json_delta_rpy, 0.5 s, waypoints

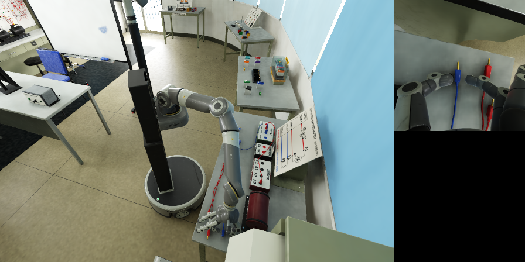R 180 -722 17, -23 -30 -92, -91 41 9, 25, tips 0 -25 158, 30 125 157, 0 23 160, -30 124 157. Base. Camera -4 -1007 1062, 16 70 -70, 97 -25 -3

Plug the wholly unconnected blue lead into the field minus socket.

{"arm": {"position": {"x": -0.4, "y": -0.1, "z": -13.3}, "rotation": {"roll": -0.1, "pitch": 0.0, "yaw": 0.1}, "grip": 0.16, "thumb": {"thumb_x": 0.0, "thumb_y": 0.1, "thumb_z": 0.0}, "index": {"index_x": 0.0, "index_y": -0.8, "index_z": 0.6}, "middle": {"middle_x": 0.0, "middle_y": 0.5, "middle_z": 0.2}, "ring": {"ring_x": 0.0, "ring_y": -0.1, "ring_z": 0.4}}}
